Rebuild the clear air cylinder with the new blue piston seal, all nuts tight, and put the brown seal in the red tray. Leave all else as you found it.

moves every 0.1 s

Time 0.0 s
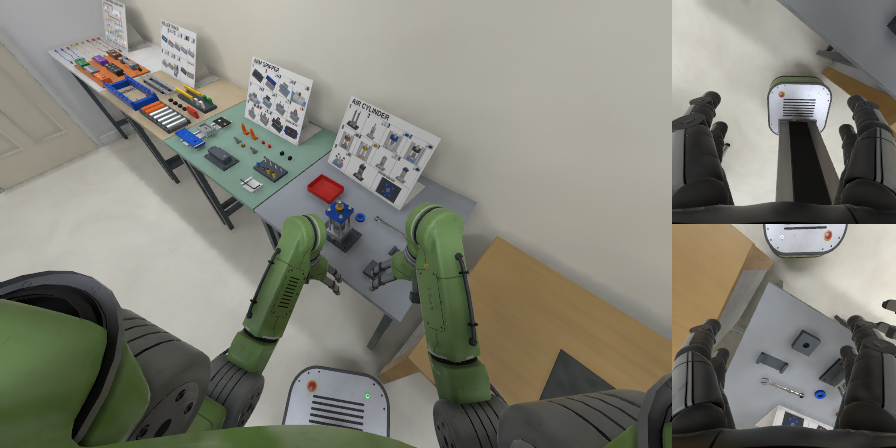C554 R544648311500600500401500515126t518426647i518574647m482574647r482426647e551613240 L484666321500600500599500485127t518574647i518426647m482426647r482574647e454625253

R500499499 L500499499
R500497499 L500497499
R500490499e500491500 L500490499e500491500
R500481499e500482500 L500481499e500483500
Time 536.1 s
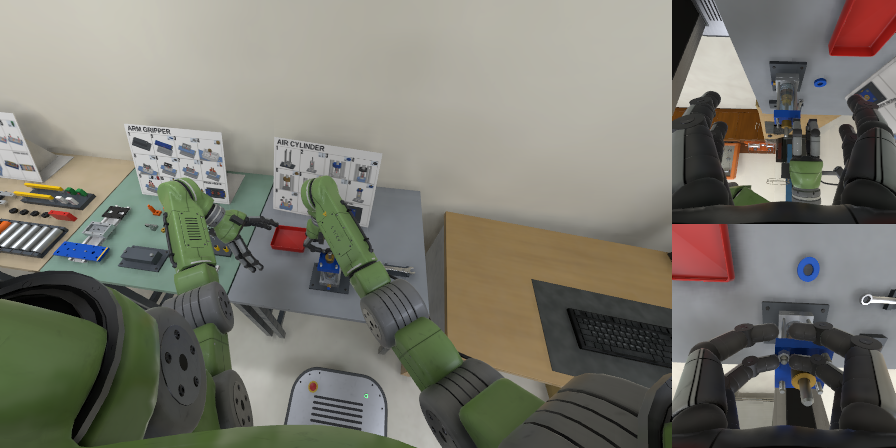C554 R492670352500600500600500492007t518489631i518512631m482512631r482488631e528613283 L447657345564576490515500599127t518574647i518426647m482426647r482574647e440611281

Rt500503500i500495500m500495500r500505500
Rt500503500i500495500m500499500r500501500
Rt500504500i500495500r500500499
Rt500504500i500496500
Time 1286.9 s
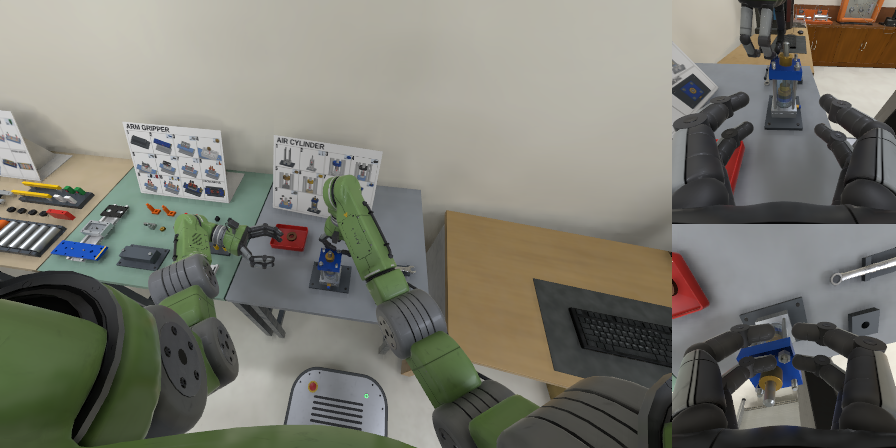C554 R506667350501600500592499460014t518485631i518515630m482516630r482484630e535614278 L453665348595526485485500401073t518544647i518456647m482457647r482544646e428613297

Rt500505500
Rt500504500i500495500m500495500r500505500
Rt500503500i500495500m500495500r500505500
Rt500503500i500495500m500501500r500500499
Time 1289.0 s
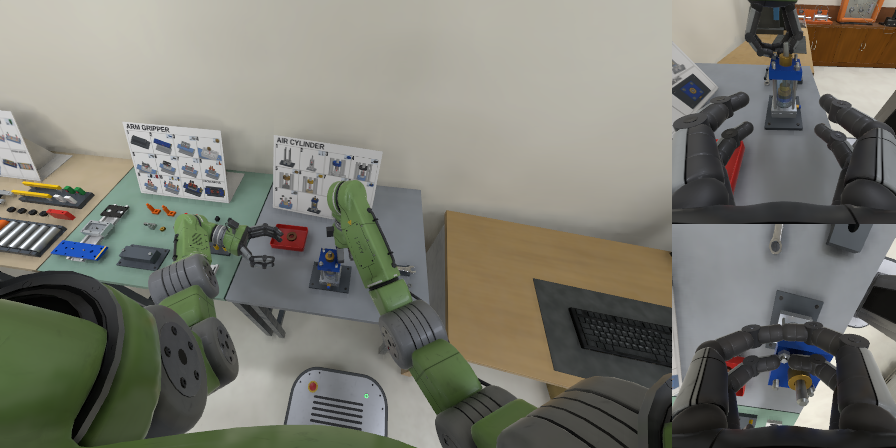C554 R508667346500600500511500401000t518495629i518504629m482512631r482488631e536620275 L453665348595526485485500401073t518544647i518456647m482457647r482544646e428613297

hold
Rm500470474r500531474
Rt499511491i500481484m500476482r500525482
Rt500500498i500497496m500491494r500510494
Rt500491501i500510501m500502499r500498499
Rt500491502i500512502m500504500r500496500
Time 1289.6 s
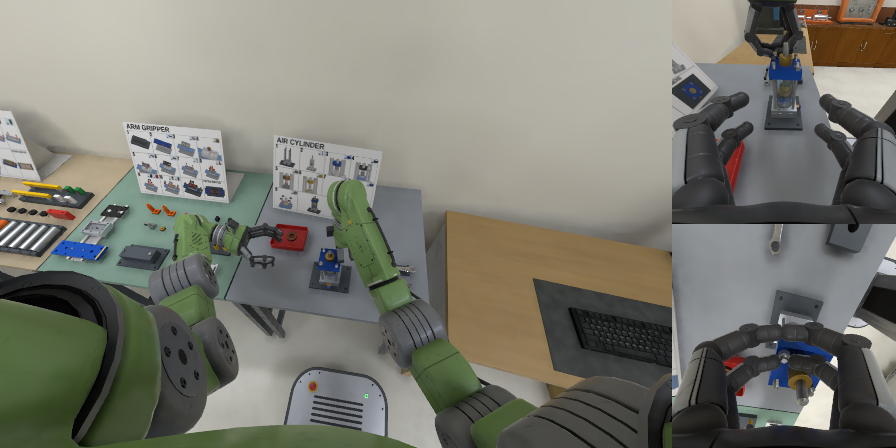C554 R508667346501600500511500401000t519492628i518505628m482512631r482488631e536619275 L453665348595526485485500401073t518544647i518456647m482457647r482544646e428613297

Rm500505500r500495500
Rr500497500
Rm500501500r500499500
R501499499501497500500
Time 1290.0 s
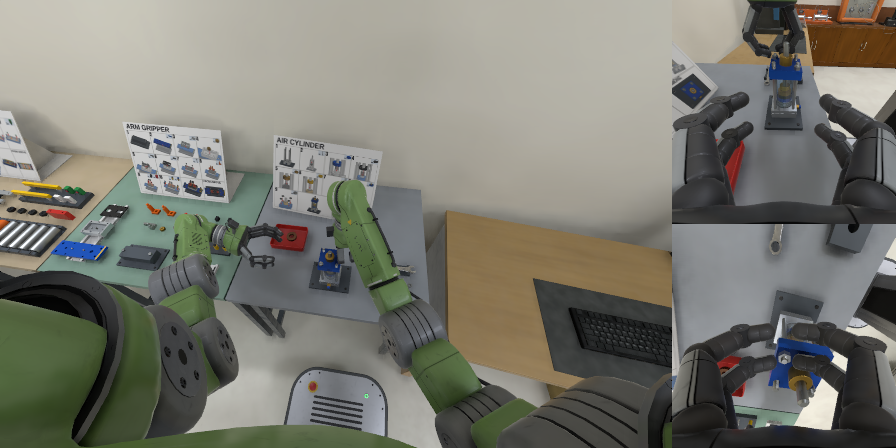C554 R508667346501600499511499401015t518485631i518515630m482516631r482484630e536619275 L453665348595526485485500401073t518544647i518456647m482457647r482544646e428613297

R500499501501480500500
R499499504500463500500
R498498506500453500500
R497499505500452500500
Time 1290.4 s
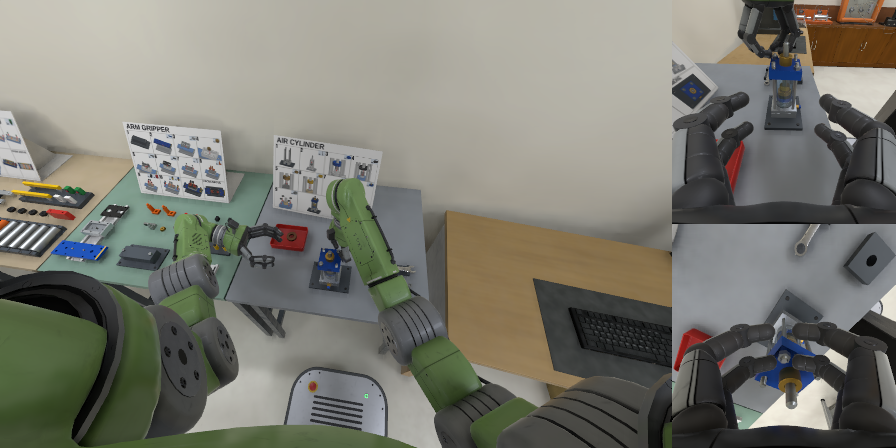C554 R508667348501600500552500415015t518485631i518516631m482516630r482484630e536617277 L453665348595526485485500401073t518544647i518456647m482457647r482544646e428613297

R495499504500452500500
R495499503500455501500
R497499501500470501500
hold
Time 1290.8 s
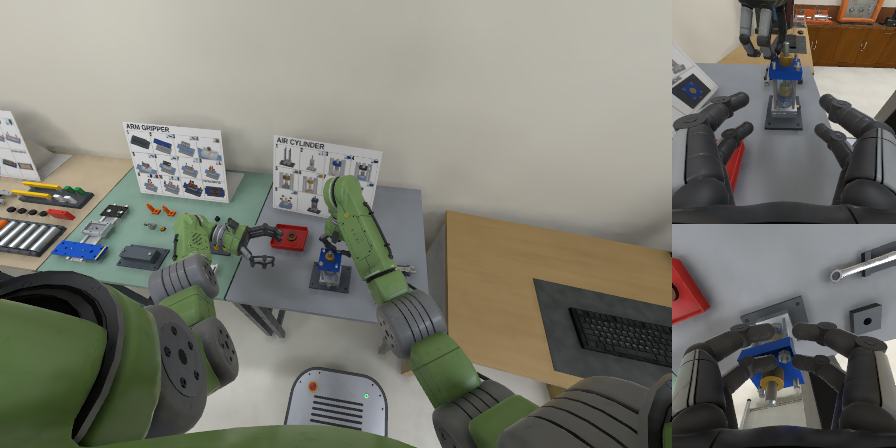C554 R506667349500600500591500459015t518485631i518516631m482516630r482484630e535614278 L453665348595526485485500401073t518544647i518456647m482457647r482544646e428613297

hold
hold
R501499499t500506500i500495500m500495500r500505500
hold
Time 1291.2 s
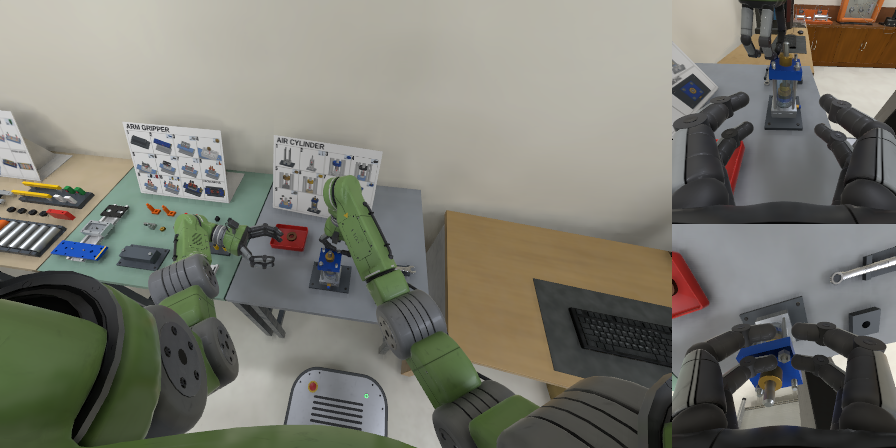C554 R506667349500600500592500460010t518487631i518514631m482514631r482486630e535614278 L453665348595526485485500401073t518544647i518456647m482457647r482544646e428613297

R501499499i500495500m500495500r500505500
Rt500503500i500495500m500495500r500505500
Rt500503500i500495500m500499500r500501500
Rt500503500i500495500m500500499r500500499
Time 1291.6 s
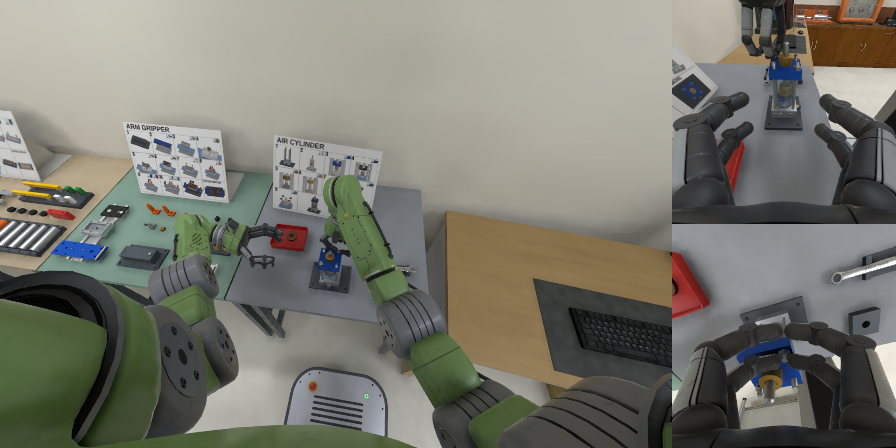C554 R506667349500600500592500460000t518492631i518508631m482512631r482488631e535614278 L453665348595526485485500401073t518544647i518456647m482457647r482544646e428613297

Rt500504500i500495500m500500499r500500499
Rt500501499i500497498m500495498r500505498
Rt500507494i500488491m500485492r500515492
Rt500514487i500478481m500475482r500525482
Rt500518484i500473475m500469473r500531473
hold
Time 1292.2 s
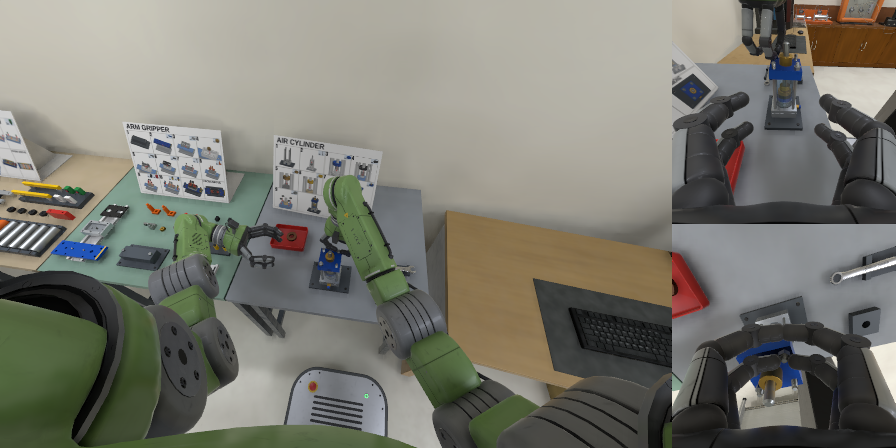C554 R506667349500600500592500460000t518495629i518505629m482512631r482488631e535614278 L453665348595526485485500401073t518544647i518456647m482457647r482544646e428613297

R503499498500510500500t500517486i500474477e500497500 Le500501501
R505499496500529500500
R507500495500543500500
R507499493501548500500
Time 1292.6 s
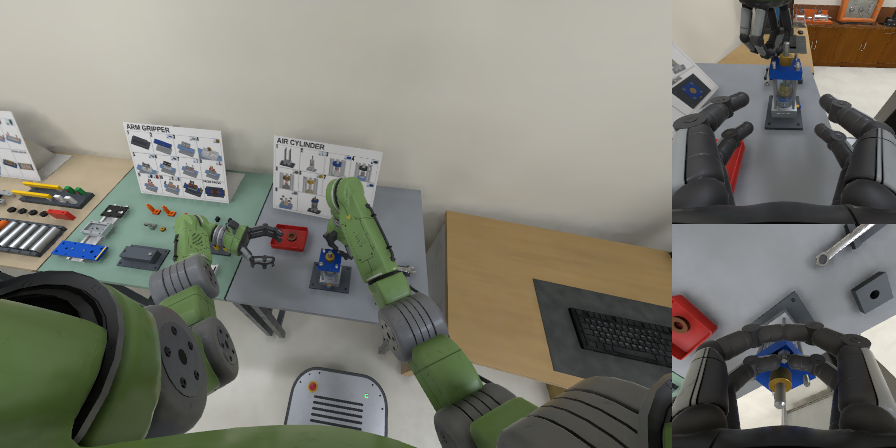C554 R507668348500600500566500425000t518495628i518505629m482512631r482488631e536615277 L454665348595526485485500401073t518544647i518456647m482457647r482544646e428614297

R506499492501548499500
R504499492500548500500m500469473r500532473
R503500493500538500500
R502499496500520500500
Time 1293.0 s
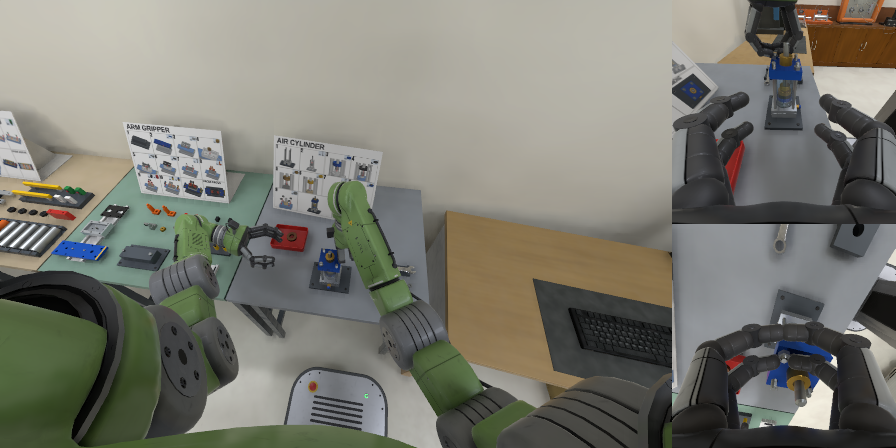C554 R508668346500600501512501401000t518495628i518505629m482511631r482488631e537619275 L454665348595526485485500401073t518544647i518456647m482457647r482544646e428614297

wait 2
Rm500469474r500531474
Rt500511491i500481485m500475481r500525481
Rt500499498i500497496m500490493r500510493
Rt500491502i500509502m500502499r500498499
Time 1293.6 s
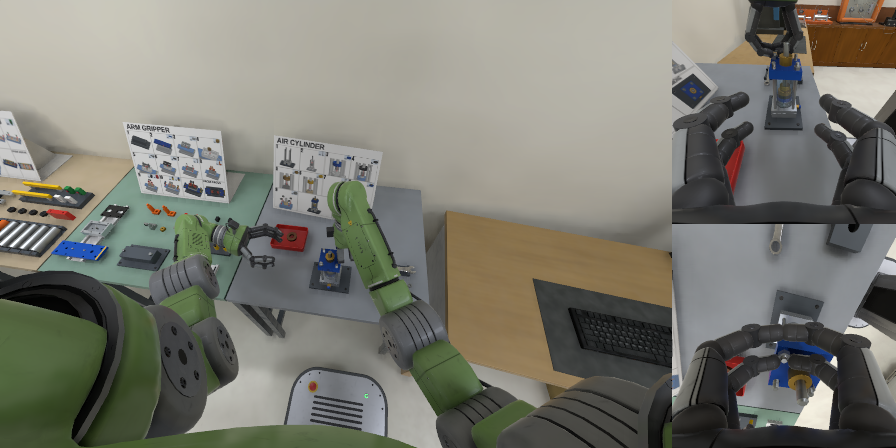C554 R509668346501600500511500401000t518494628i518504628m482511631r482488631e537619275 L454665348595526485485500401073t518544647i518456647m482457647r482544646e428614297

R502500499t500491502i500511502m500504499r500496499
Ri500510503m500505500r500496500
Rt500497501
hold
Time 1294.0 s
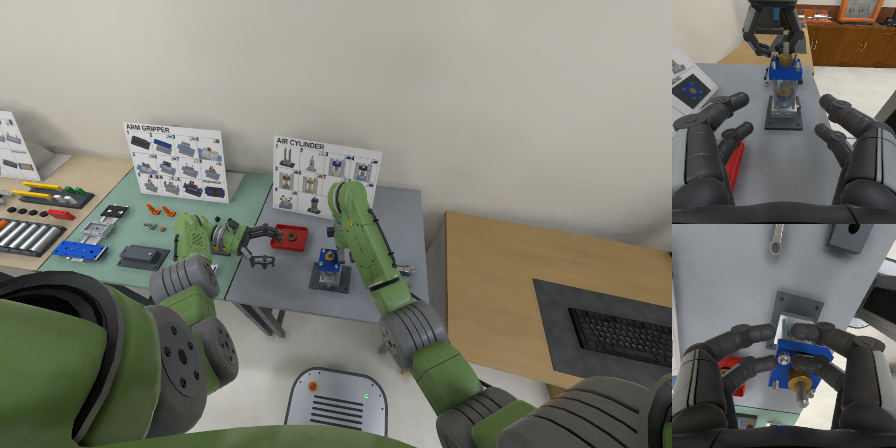C554 R509668346501600500511500401013t518485630i518515630m482515630r482485630e536619275 L453665348595526485485500401073t518544647i518456647m482457647r482544646e428614297

R500499499500497500500m500500501
R499499502500481500500m500499500
R499499504500463500500m500499500
R498499505500453500500
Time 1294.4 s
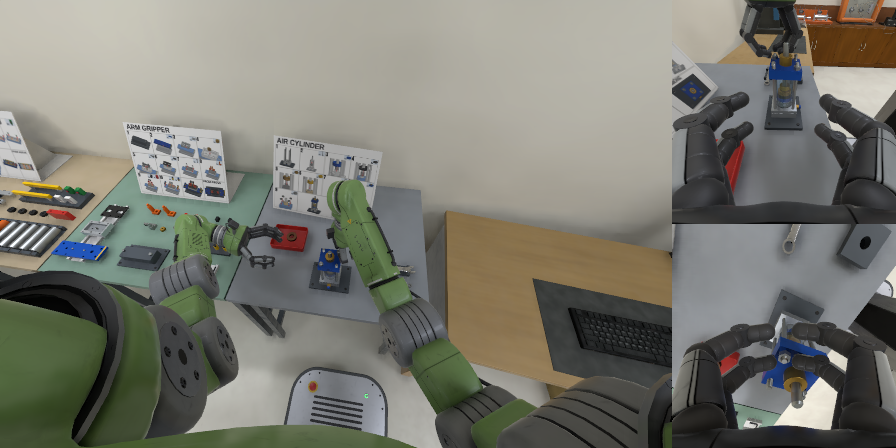C554 R508668347501600500528500404014t518485631i518515631m482516631r482484631e536618276 L453665348595526485485500401073t518544647i518456647m482457647r482544646e428614297

R497499505500451500500
R495499504500451500500
R496499503500454500500
R497499501500471501500
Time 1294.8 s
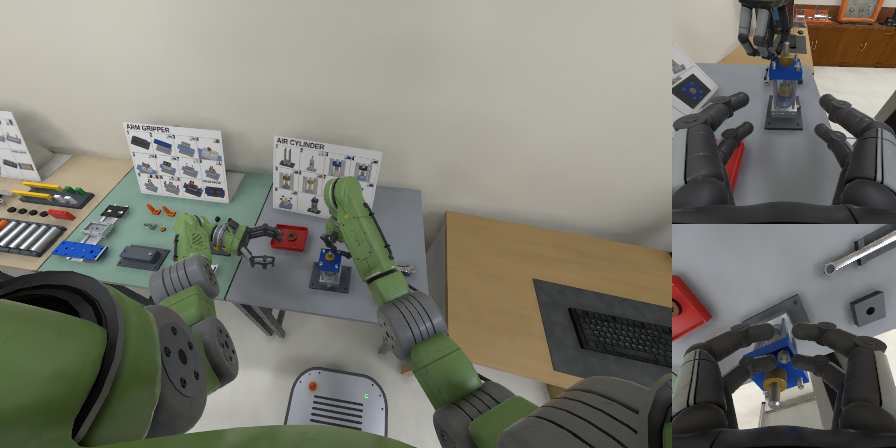C554 R506668349501600500583499445014t518485631i518515631m482515631r482484631e535614278 L453665348595526485485500401073t518544647i518456647m482457647r482544646e428614297

R500499499500489501500
R501499499
hold
Rt500503500i500497500m500497500r500503500
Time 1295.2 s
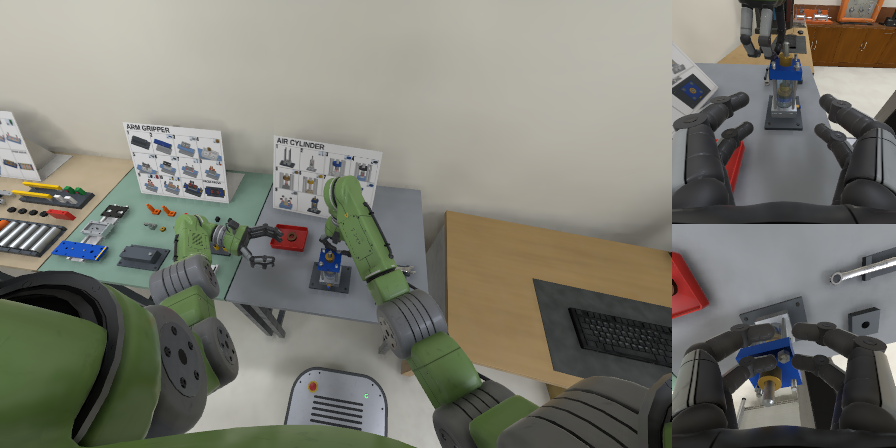C554 R506668349500600500592500460014t518485631i518515631m482515631r482484631e535614278 L453665348595526485485500401073t518544647i518456647m482457647r482544646e428614297

Rt500505500i500495500m500495500r500505500
Ri500495500m500495500r500505500
Rt500504500i500495500m500495500r500505500
Rt500503500i500495500m500495500r500501500
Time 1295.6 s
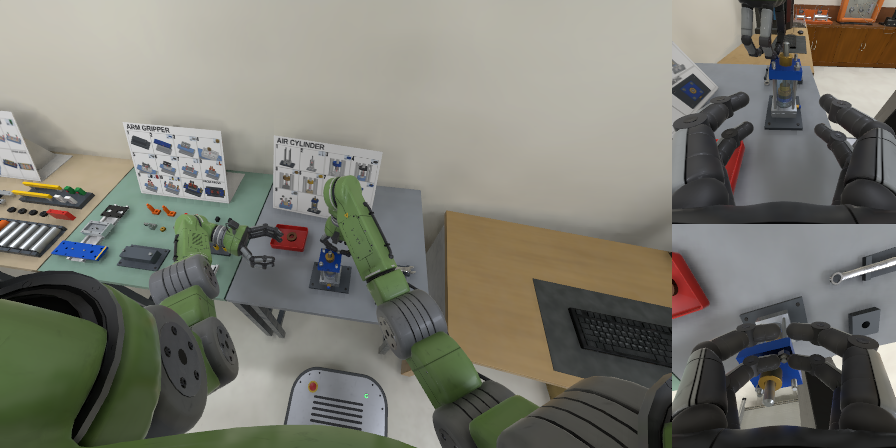C554 R506668349500600500592500460004t518490631i518510631m482511631r482488631e535614278 L453665348595526485485500401073t518544647i518456647m482457647r482544646e428614297

Rt500503500i500495500m500499499r500500499
Rt500504500i500495500r500500499
Rt500504500
Rt500501498i500496497m500495497r500505497
Rt500507494i500487490m500484491r500515492
Rt500514487i500477480m500475481r500525482
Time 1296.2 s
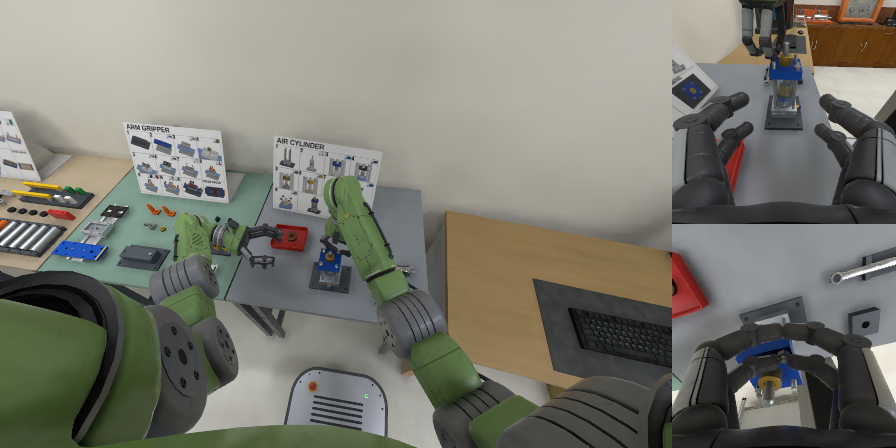C554 R506668349500600500592500460000t518494629i518505629m482511631r482487631e535614278 L453665348595526485485500401073t518544647i518456647m482457647r482544646e428614297

Rt500518484i500472474m500468473r500531474
R501499499500503500500i500473476
R503499497500519500500t500517486
R506499496501537500500
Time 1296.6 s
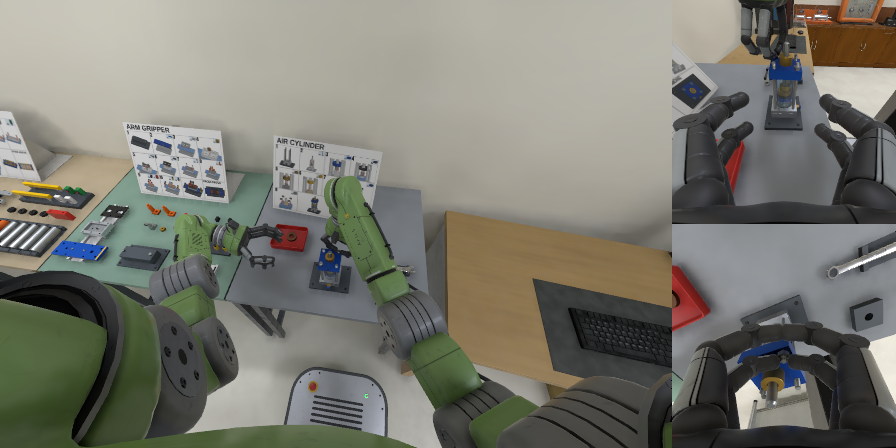C554 R507668349500600500583500444000t519494629i518504629m482511631r482487631e535614278 L453665348595526485485500401073t518544647i518456647m482457647r482544646e428614297

R506500494500547500500
R505500493500549500500
R504500493500549500500
R503499493500546500500
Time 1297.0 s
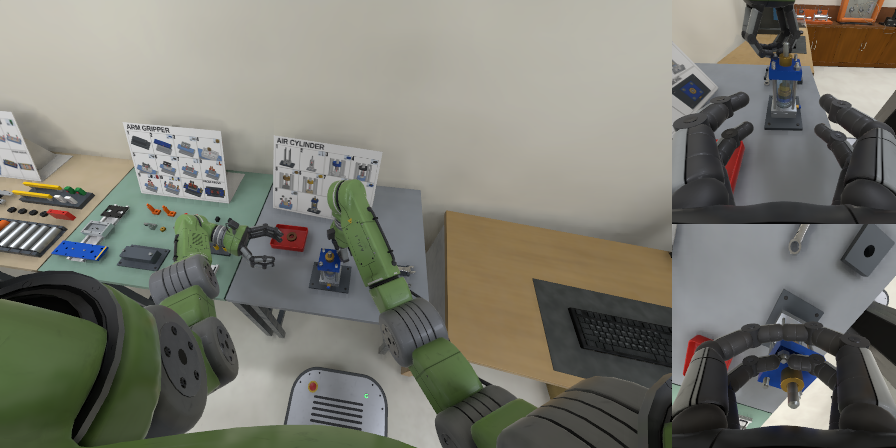C554 R508668347500600500536500407000t519494629i518504629m482511631r482487631e536618276 L453665348595526485485500401073t518544647i518456647m482457647r482544646e428614297

R502499495500529500500
R501499498500512499500
R501499499
R501499499500500500500
Ri500474477m500469473r500531474
Rt500511491i500481485m500475481r500525482
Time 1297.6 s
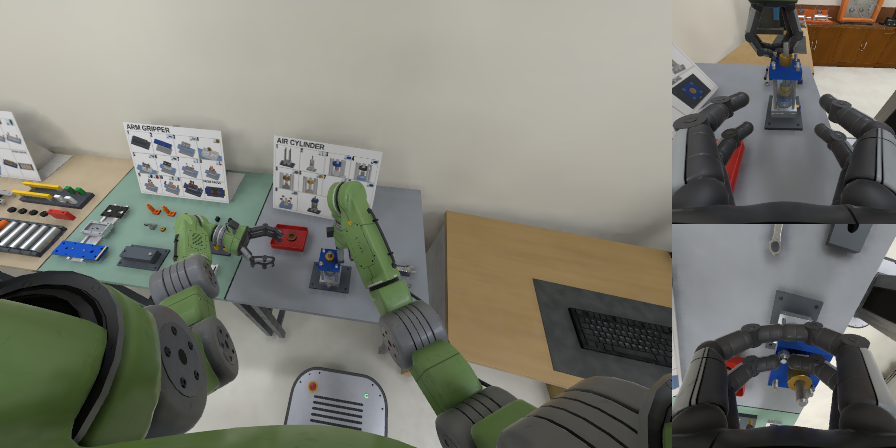C554 R508668346501600500511500401000t519494629i518504629m482511631r482487631e536620275 L453665348595526485485500401073t518544647i518456647m482457647r482544646e428614297

Rt500500498i500497496m500491493r500510493
Rt500491502i500510501m500503499r500498499
Rt500491502i500512502m500505499r500497499
Rm500506500r500496500
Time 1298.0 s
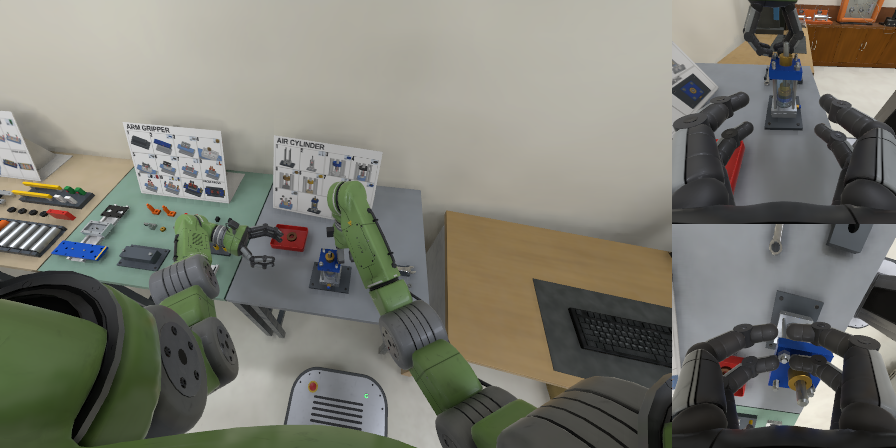C554 R508668346501600500511500401010t519486630i518512630m482514630r482486630e536619275 L453665348595526485485500401073t518544647i518456647m482457647r482544646e428614297

Rm500504501
Rm500501500r500499500
R501500499500497500500
R500500502500480500500
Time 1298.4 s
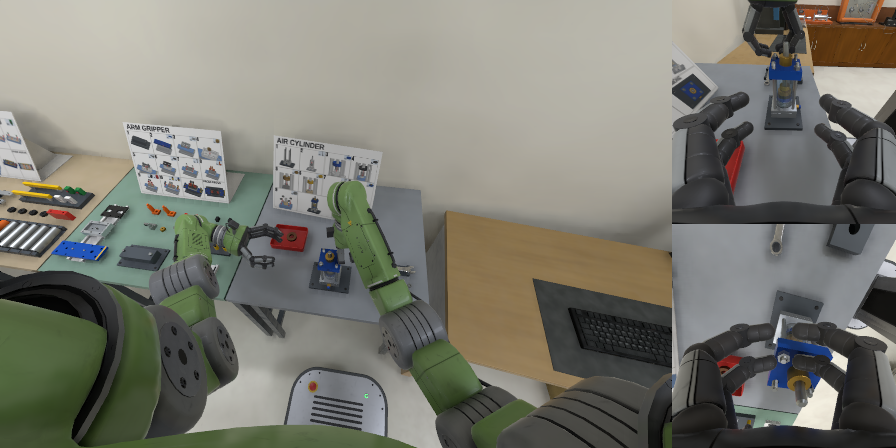C554 R508668346501600500512500401015t519484630i518515630m482516630r482484630e536619275 L453665348595526485485500401073t518544647i518456647m482457647r482544646e428614297

R499499505500463500500
R498499506500453500500
R497500505500452500500
R495499504500451501500
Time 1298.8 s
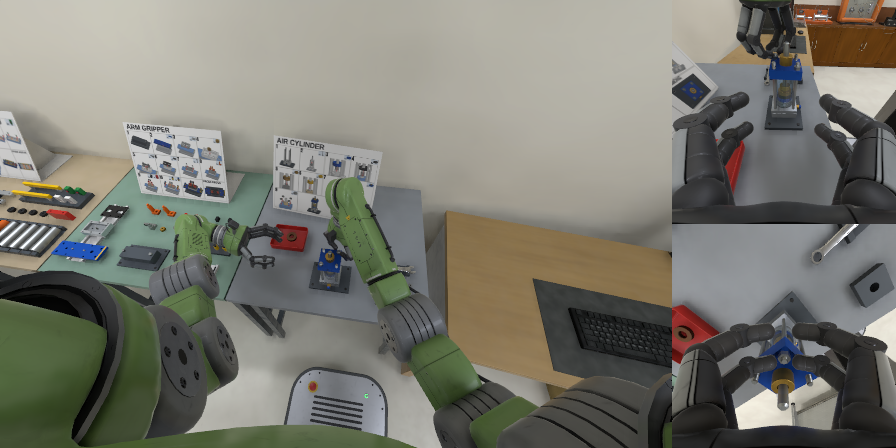C554 R507668348501600500566499425015t519484630i518515630m482516630r482484630e535616277 L453665348595526485485500401073t518544647i518456647m482457647r482544646e428614297

R495499503500454501500
R497499501500471500500
R500500499501489500500
hold
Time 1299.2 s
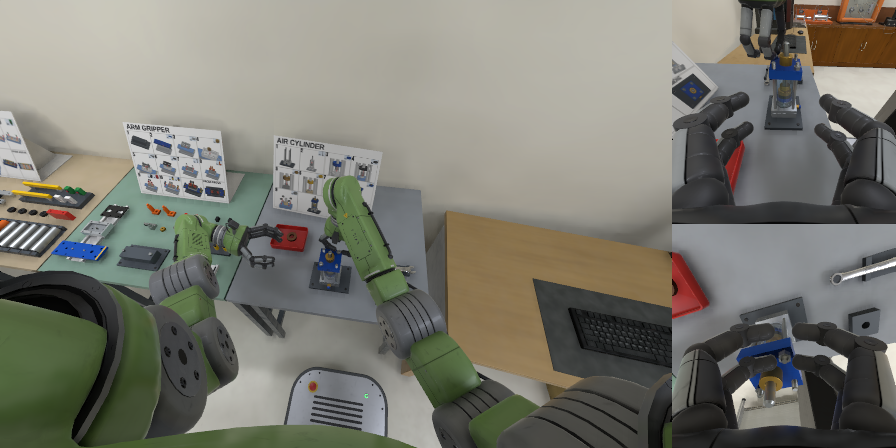C554 R506668349500600500592500460015t519484630i518515630m482516630r482484630e535614278 L453665348595526485485500401073t518544647i518456647m482457647r482544646e428614297

hold
R501499499t500503500i500497500m500497500r500502500
Rt500505500i500495500m500495500r500505500
Rt500505500
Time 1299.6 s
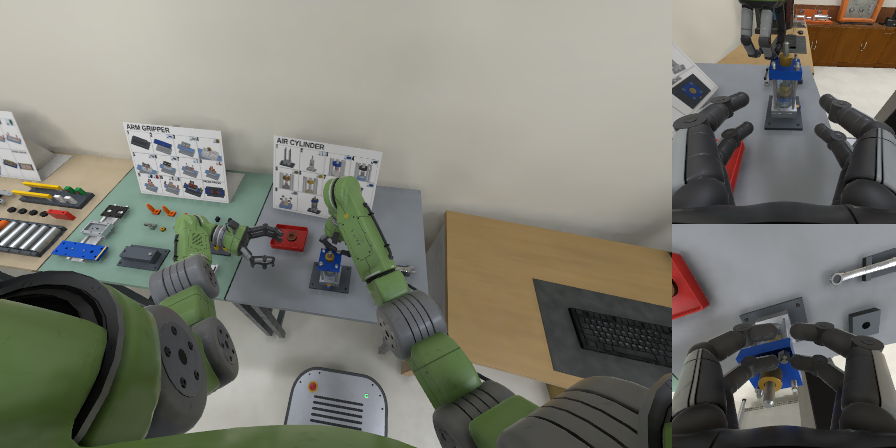C554 R506668350500600500592500460008t519488630i518512630m482513630r482487630e535614278 L453665348595526485485500401073t518544647i518456647m482457647r482544646e428614297

Rt500504500i500495500m500495500r500505500
Rt500503500i500495500m500495500r500502500
Rt500503500i500495500m500499500r500499500
Rt500503500i500495500m500500499
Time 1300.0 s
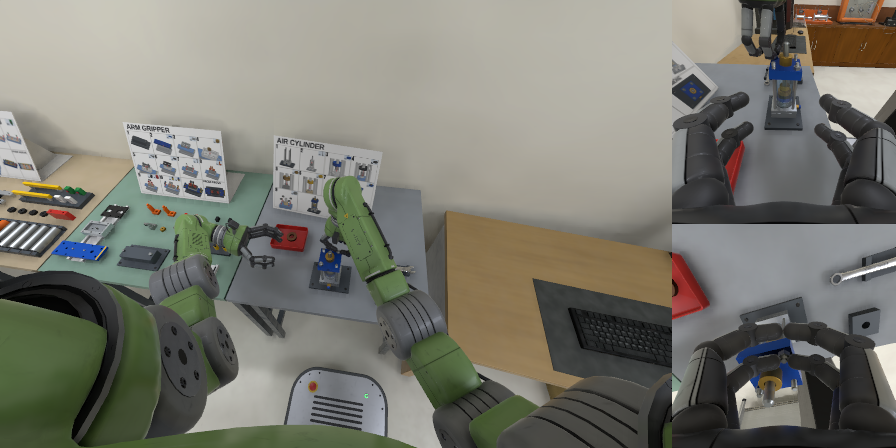C554 R506668350500600500592500460000t519492631i518507631m482511631r482488631e535614278 L453665348595526485485500401073t518544647i518456647m482457647r482544646e428614297

Rt500504500
Rt500501499i500497498m500496498r500504498
Rt500502497i500495496m500494497r500506497
Rt500503497i500494496m500492497r500507497
Ri500493496m500491496r500508496
R501499498500503500500t500504498m500490496r500509496
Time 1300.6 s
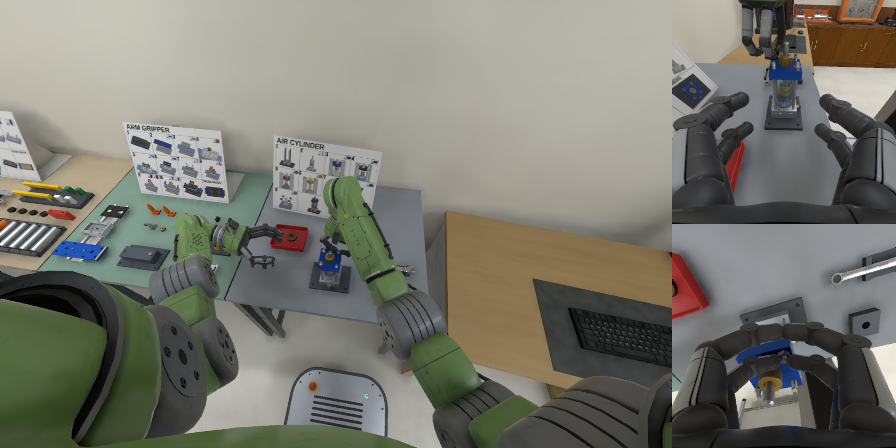C554 R506668350500600500592500460000t519493630i518505630m482511631r482488631e535614278 L453665348595526485485500401073t518544647i518456647m482457647r482544646e428614297

R503499496500519500500i500493496m500490495r500510495
R505500495500537500500t500505497i500492495m500489494r500511494
R506500493500547500500i500491495m500488494r500512494
R505500492500549500500t500506496m500487493r500512493
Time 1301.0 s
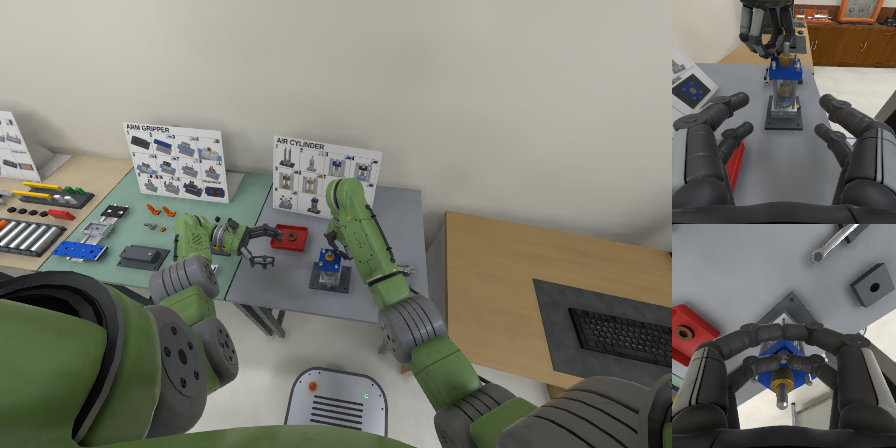C554 R508668348500600500559500419000t519493630i518504629m482511631r482488631e535617277 L453665348595526485485500401073t518544647i518456647m482457647r482544646e428614297

R504500492500549500500i500490494m500487492r500513492
R503500492500545500500t500507496m500486492r500514492
R501500494500529500500i500489493m500485491r500515491
Rt500508495i500488492m500484490
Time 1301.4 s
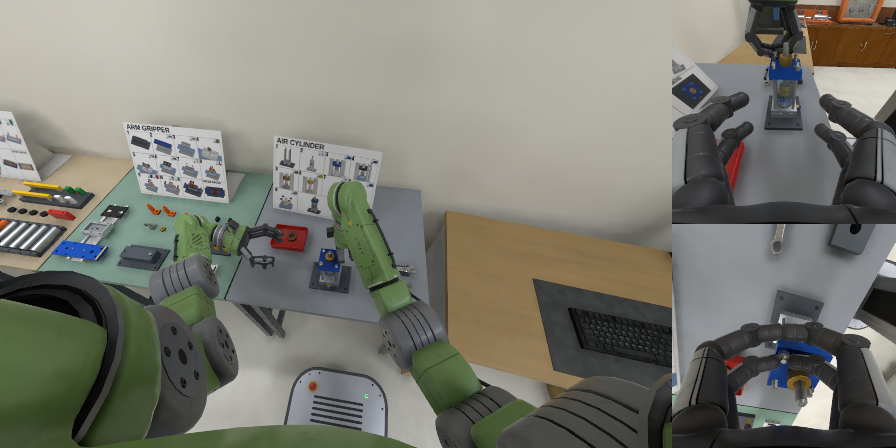C554 R508668346500600500511500401000t519494630i518504629m482511631r482488631e536620275 L453665348595526485485500401073t518544647i518456647m482457647r482544646e428614297

R500500499500502500500i500487492r500517490
Rt500509494i500487491m500483489r500517489
Ri500486491m500482489r500518489
hold
Rt500505496i500492494m500487492r500513492
Rt500497500i500503499m500496497r500504497
Rt500491501i500510501m500504499r500498499
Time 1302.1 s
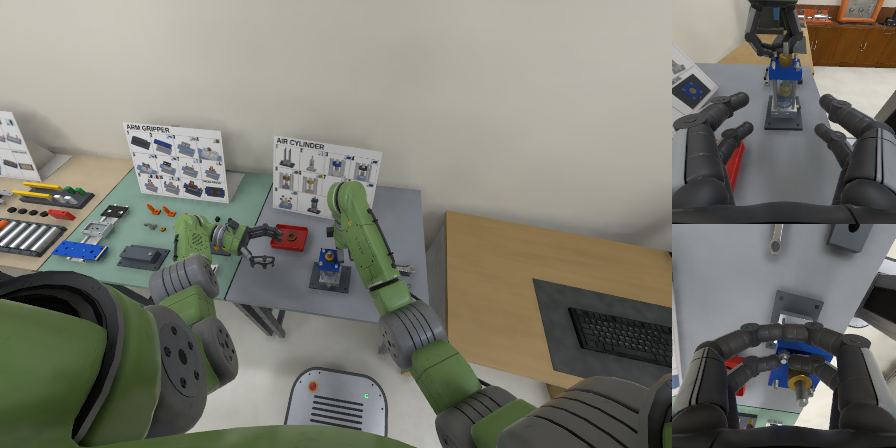C554 R508668346500600500511500401000t519493629i518505629m482511631r482488631e536620275 L453665348595526485485500401073t518544647i518456647m482457647r482544646e428614297

Ri500511501m500505499r500496499
Ri500508502m500505500r500496500
R501499498i500504501
Rm500501500r500499500
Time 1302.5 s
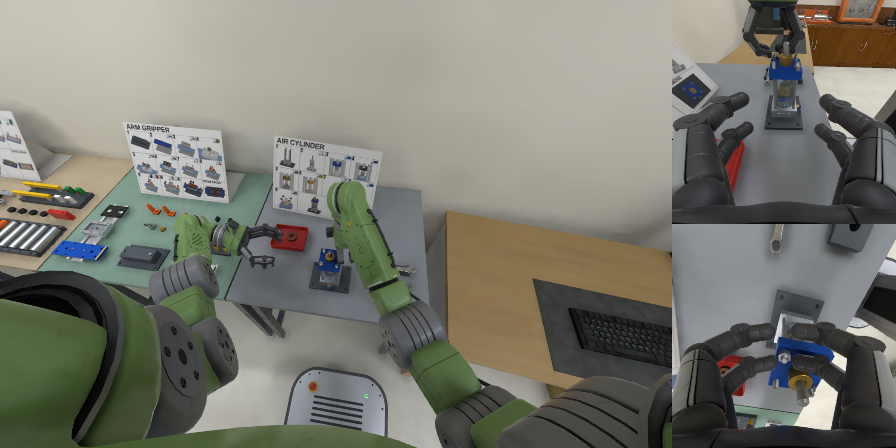C554 R508668346500600500511500401014t519485630i518515630m482516630r482484630e536620275 L453665348595526485485500401073t518544647i518456647m482457647r482544646e428614297

R502499499500497500500
R501499502500481500500
R499499505500463500500
R497499506500453500500
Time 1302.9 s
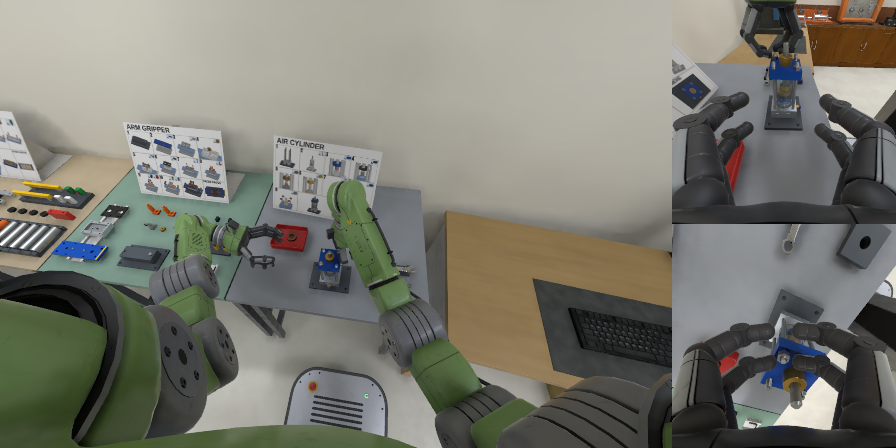C554 R508668347501600500536500407014t519485630i518515631m482516630r482484630e536619276 L453665348595526485485500401073t518544647i518456647m482457647r482544646e428614297

R496499505500451500500
R496499504500451500500
R496498503500455500500
R497499501500471500500
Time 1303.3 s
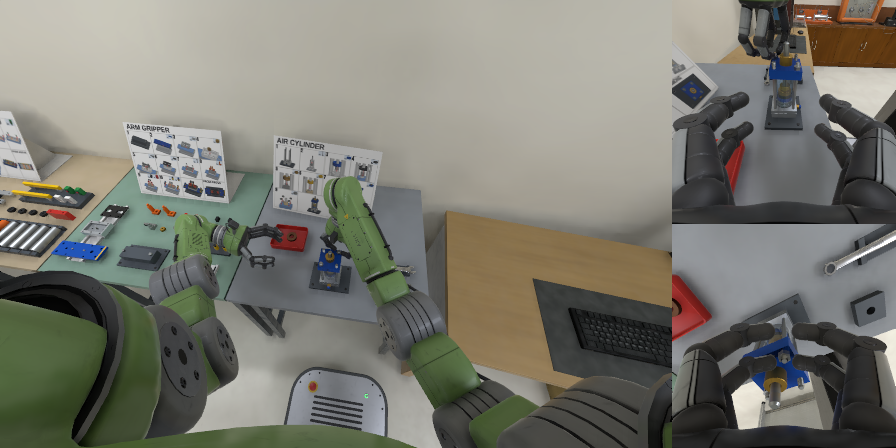C554 R506668349501600500587499451014t519485630i518515631m482516630r482484630e535615278 L453665348595526485485500401073t518544647i518456647m482457647r482544646e428614297

hold
hold
R502499498500500501500
hold
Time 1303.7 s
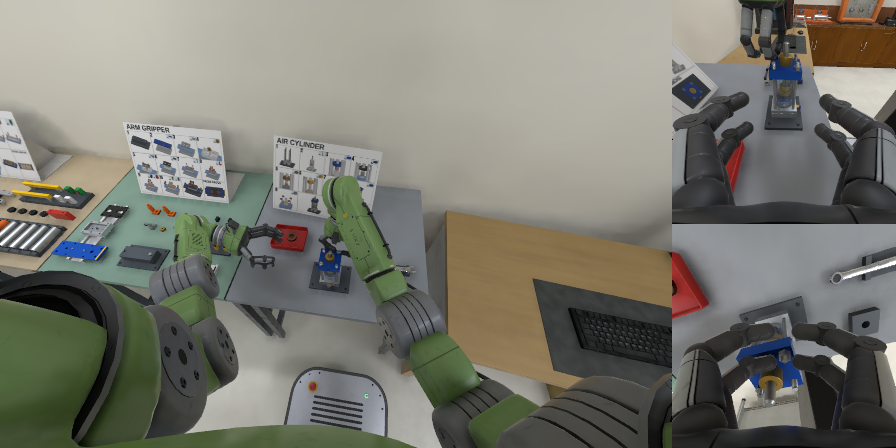C554 R506668349501600500592499460014t519485630i518515631m482516630r482484630e535614278 L453665348595526485485500401073t518544647i518456647m482457647r482544646e428614297

hold
Rt499503500i500497500m500498500r500502500
Rt499505500i500495500m500495500r500505500
Rt500505500i500495500
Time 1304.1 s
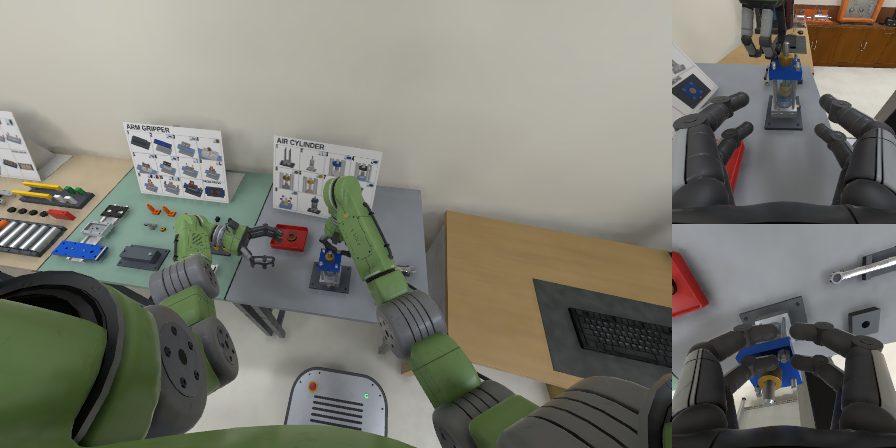C554 R506668349500600500592500460008t518488630i518512631m482513630r482487630e535614278 L453665348595526485485500401073t518544647i518456647m482457647r482544646e428614297

Rt500504500i500495500m500495500r500505500
Rt500503500i500495500m500495500r500502500
R501500499t500503500i500495500m500500501r500499500
R501500499t500503500i500495500m500500499
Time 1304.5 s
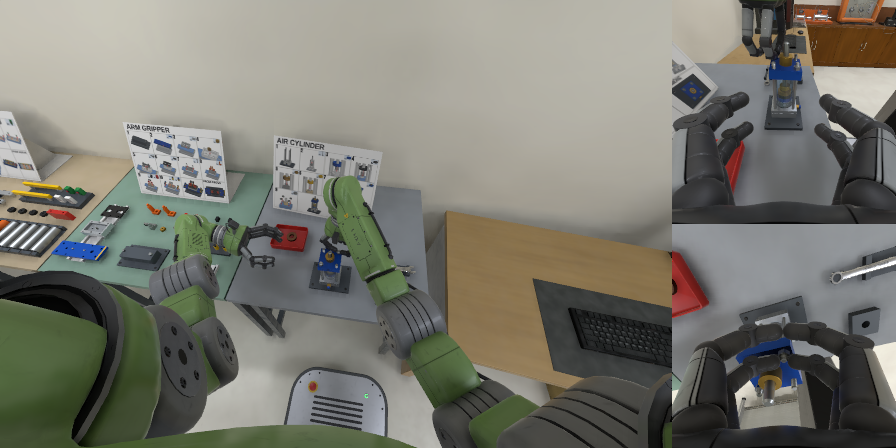C554 R506668349500600500592500460000t518492631i518507631m482511631r482488631e535614278 L453665348595526485485500401073t518544647i518456647m482457647r482544646e428614297

Rt500504500m500500499
Rt500501499i500497498m500496498r500504498
Rt500503497i500493495m500492496r500508496
Rt500504496i500492494m500491496r500509496
Ri500492495m500490495
R501499499501503500500t500505497i500492495m500489495r500510495
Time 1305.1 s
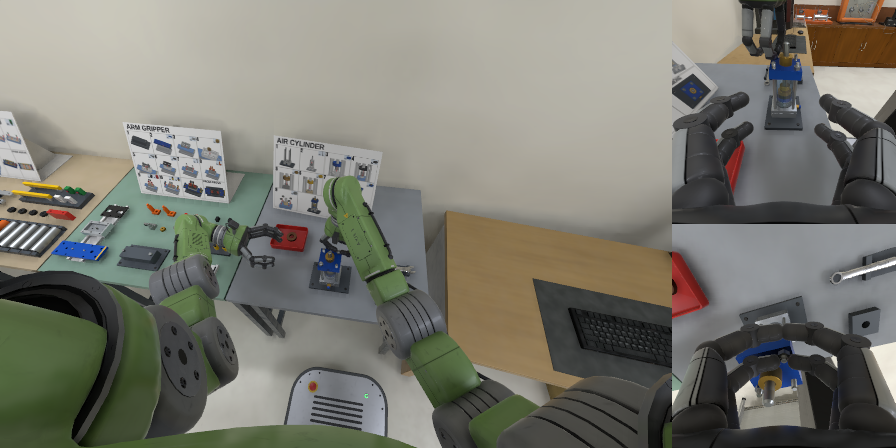C554 R506668349500600500592500460000t518493630i518505630m482511631r482488631e535614278 L453665348595526485485500401073t518544647i518456647m482457647r482544646e428614297

R503499497501519500500i500491495m500488494r500511494
R506500496500537500500t500506497r500512494
R506500494500547500500i500490494m500487493r500513493
R505500493500549500500t500507496i500489493m500486492r500513492
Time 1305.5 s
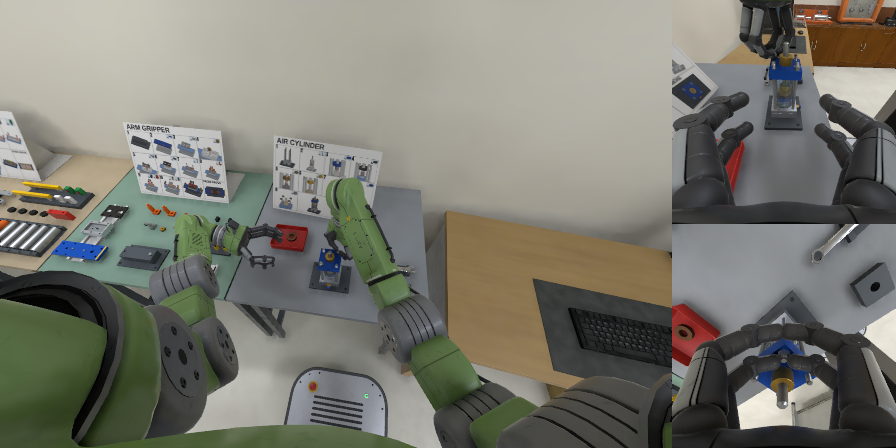C554 R507668348500600500559500419000t518494630i518505630m482511631r482488631e536617277 L453665348595526485485500401073t518544647i518456647m482457647r482544646e428614297

R504500493500549500500i500488492m500485491r500514491
R503500493500545500500t500507495i500487492m500484491r500515491
R502500495500529500500t500508494i500487491m500483490r500516490
R501500497500512500500i500486491
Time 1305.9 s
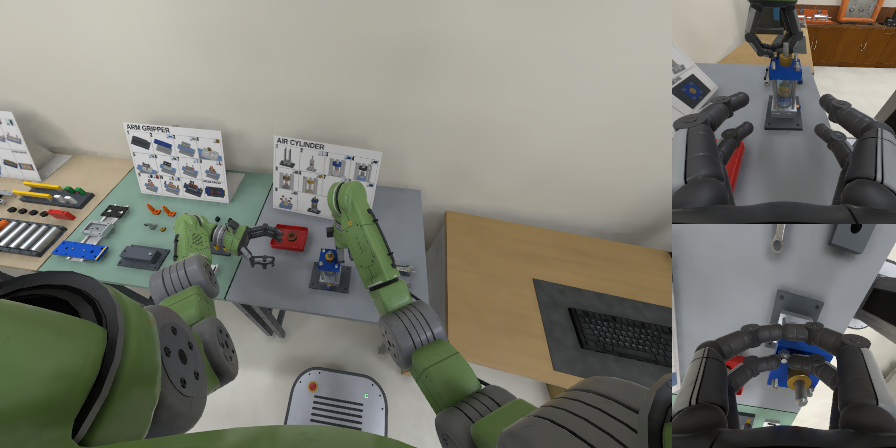C554 R508668346500600500513500401000t518494630i518505630m482511631r482488631e536620275 L453665348595526485485500401073t518544647i518456647m482457647r482544646e428614297

Rt500509494i500485490m500482489r500517489
Ri500484489m500481488r500518488
hold
Rt500505496i500491493m500486492r500513492
Rt500497499i500502498m500496496r500504496
Rt500491501i500510501m500503499r500498499
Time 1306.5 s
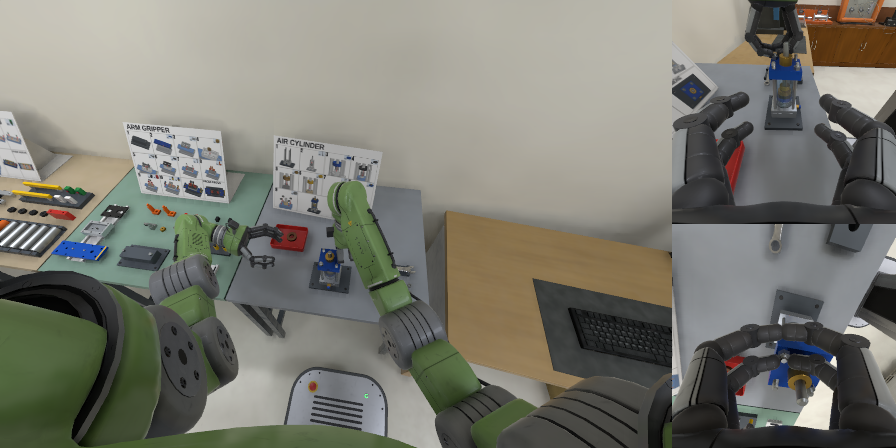C554 R508668346500600500511500401000t518493629i518504629m482511631r482488631e536620275 L453665348595526485485500401073t518544647i518456647m482457647r482544646e428614297

Ri500511501m500505499r500497499
Ri500509502m500505500r500496500
Rr500497501
Rm500501500
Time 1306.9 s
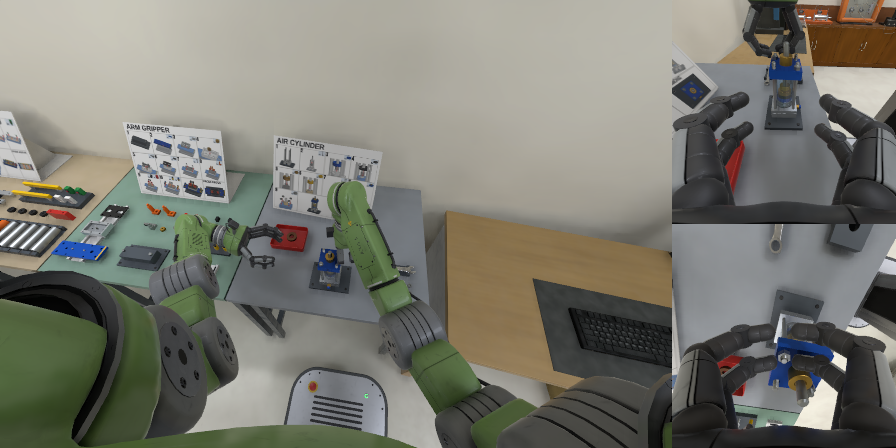C554 R508668346500600500511500401014t518485631i518515630m482516630r482484630e536620275 L453665348595526485485500401073t518544647i518456647m482457647r482544646e428614297

R501499499500497500500
R500499502500480500500
R499499505500463500500r500501500
R498500506500453500500
